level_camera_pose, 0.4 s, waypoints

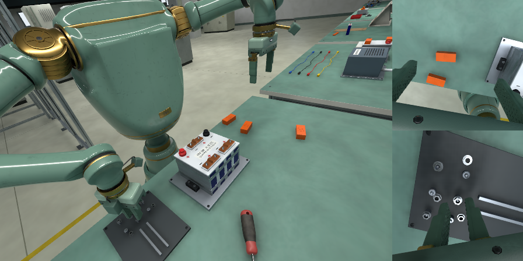R -253 455 277, 0 100 0, 98 0 -21, 22. L 199 220 620, 0 100 0, -67 0 -74, 110. Base. Camera 504, -9 57 82, 99 15 0
R437614319500600500598500479022 L550555405500600500433500426110 B500500500

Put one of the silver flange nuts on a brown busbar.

R437618319500600500598500479022
